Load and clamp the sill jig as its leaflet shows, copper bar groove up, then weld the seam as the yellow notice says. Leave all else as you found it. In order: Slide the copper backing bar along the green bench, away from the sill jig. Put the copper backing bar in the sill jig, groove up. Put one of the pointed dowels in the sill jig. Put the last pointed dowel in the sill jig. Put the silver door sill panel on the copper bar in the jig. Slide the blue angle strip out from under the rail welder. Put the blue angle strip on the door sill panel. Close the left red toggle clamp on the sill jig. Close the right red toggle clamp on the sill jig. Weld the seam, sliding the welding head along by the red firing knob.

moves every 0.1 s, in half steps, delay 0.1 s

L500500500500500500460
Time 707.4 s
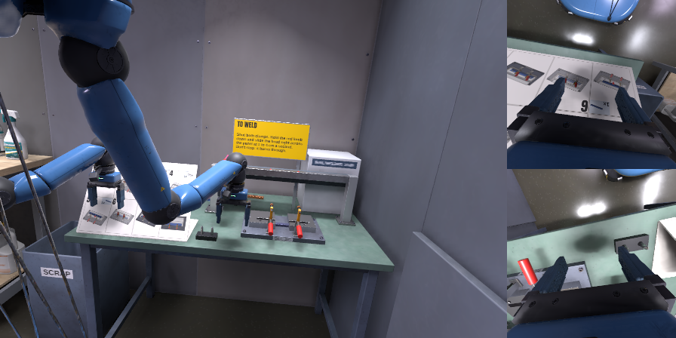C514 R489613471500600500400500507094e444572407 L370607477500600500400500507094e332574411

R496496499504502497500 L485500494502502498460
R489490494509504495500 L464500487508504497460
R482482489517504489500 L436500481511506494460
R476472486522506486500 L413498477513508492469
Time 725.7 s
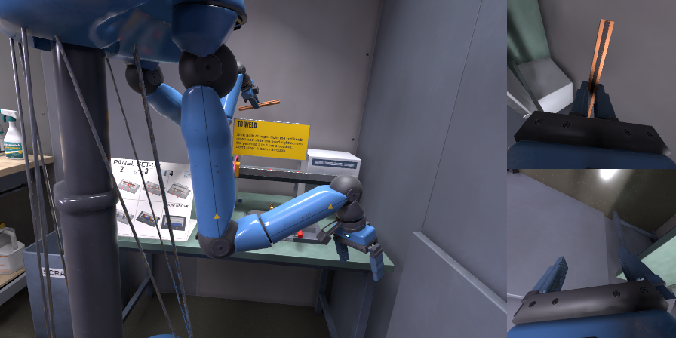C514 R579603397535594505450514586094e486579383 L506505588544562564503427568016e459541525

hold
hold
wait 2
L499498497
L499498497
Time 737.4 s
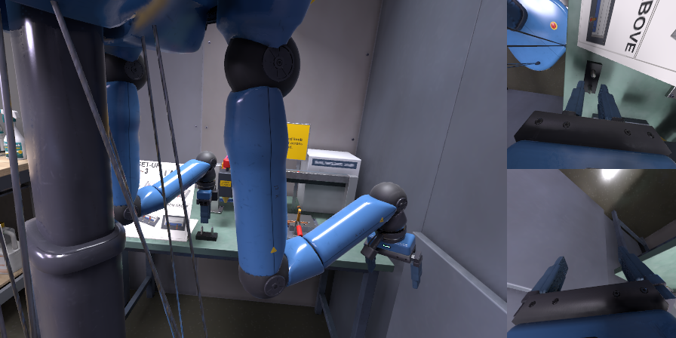C514 R598603391533594514431514571094e510579355 L461615477502600501504499600028e415579415

L497502500
hold
hold
L503518503
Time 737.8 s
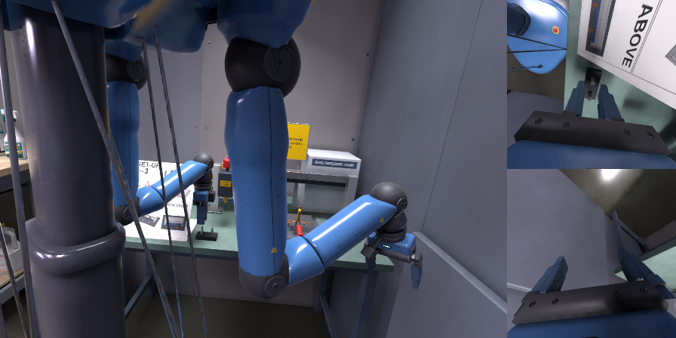C514 R598603391533594514431514571094e510579355 L459616477500600500505500600028e414579414

L506536506
L504540504
L501534501
L500524500
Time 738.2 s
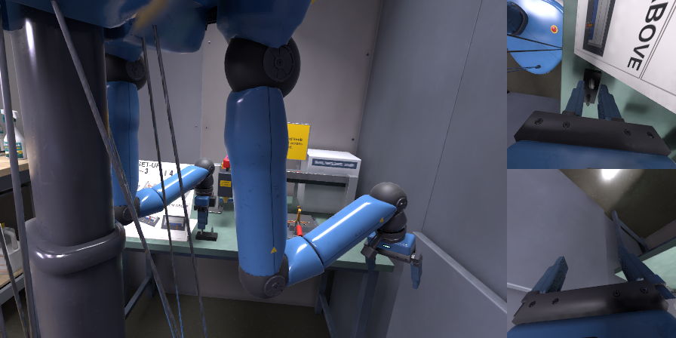C514 R598603391533594514431514571094e510579355 L460624477500600500505500600028e414579414

L499514501
L499506501
hold
hold
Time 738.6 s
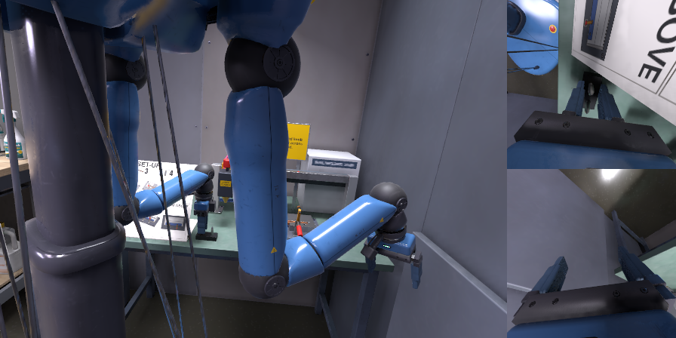C514 R598603391533594514431514571094e510579355 L460627478500600500505500600028e414579413

L500500500500500500472
hold
hold
hold
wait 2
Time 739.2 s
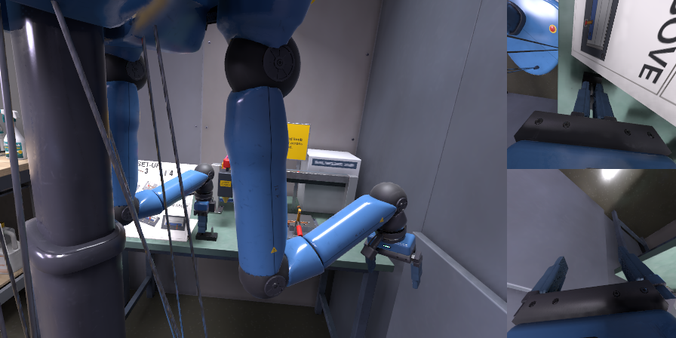C514 R598603391533594514431514571094e510579355 L460627478500600500505500600009e414579413

L500496500
L501482499
L501466501501500501500
L504454510506500503500
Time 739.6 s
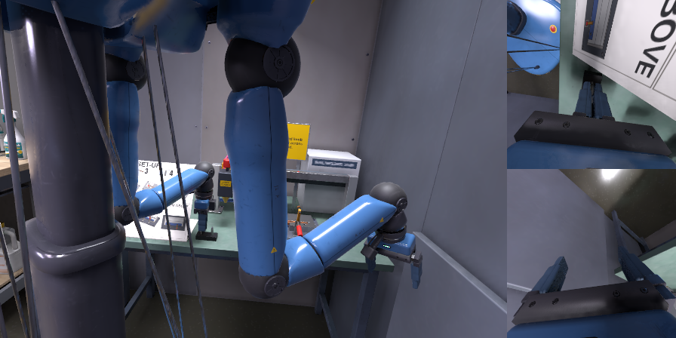C514 R598603391533594514431514571094e510579355 L460624477500600500505500600008e414579413

L511450523514502503500
L532456530520502506500
L556464532524500508500
L577476523520496506500
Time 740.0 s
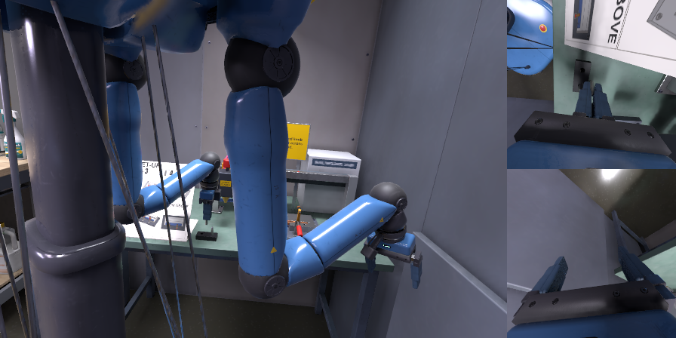C514 R598603391533594514431514571094e510579355 L465614483496599512506488599008e416579417

L593486511513494505500
L599494502506494503500
L602496499500494500500
L599496505494496500500
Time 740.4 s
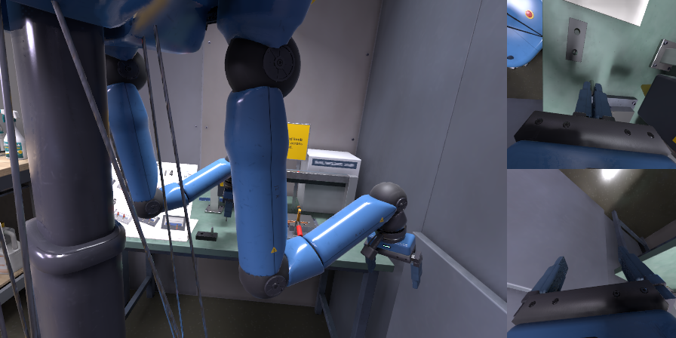C514 R598603391533594514431514571094e510579355 L489611485492598520501480598008e432578429

L593498513489498497500
L587496527480500494500
L581494541473502492500
L567498552469504494500
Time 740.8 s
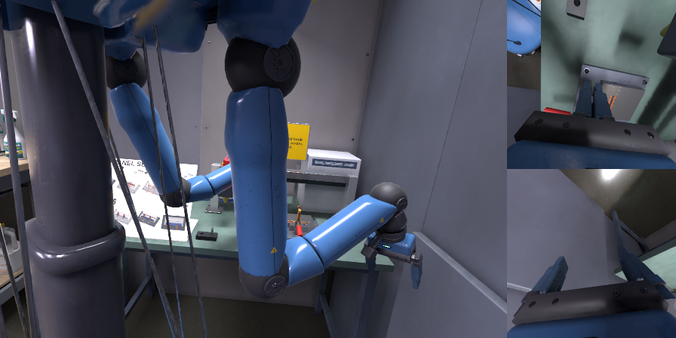C514 R598603391533594514431514571094e510579355 L507611489493599509500491600008e445573437

L548504556469504491500
L529512547475504491500
L515518533483504494500
L505514517493502496500
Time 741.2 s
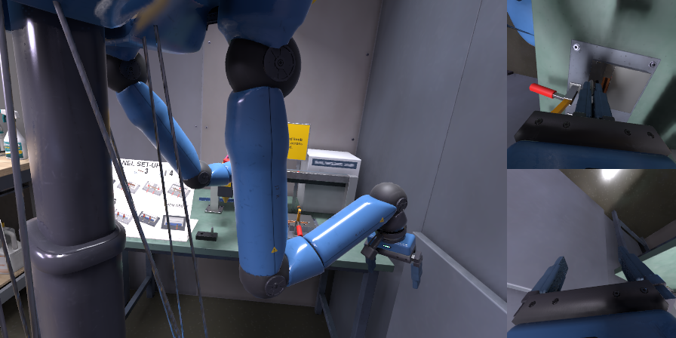C514 R598603391533594514431514571094e510579355 L517613500498599488504513599008e458563453

L500504506
hold
hold
hold
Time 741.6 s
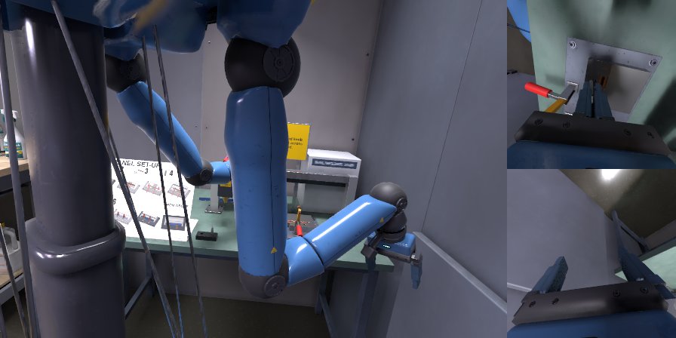C514 R598603391533594514431514571094e510579355 L517614501499599486504514599008e458561456

hold
L500500500
L500500500
L500500500
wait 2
